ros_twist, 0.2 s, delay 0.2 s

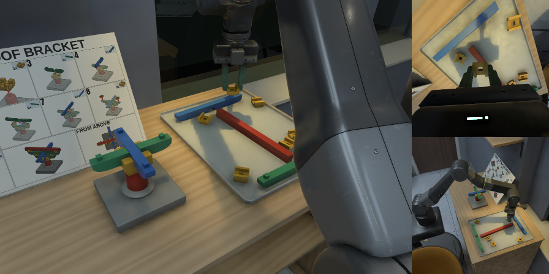R 656 -275 122, 0 0 -100, -47 -88 0, 33. Base. Camera 49 217 488, 68 -46 -57, -55 -84 2

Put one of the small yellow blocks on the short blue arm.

twist: {linear: {x: -0.043, y: 0.206, z: 0.087}, angular: {x: -0.01, y: -0.01, z: 0.30}}
gripper: {position: 0.023}
cmd_vel: {linear: {x: 0.000, y: 0.000}, angular: {z: 0.00}}
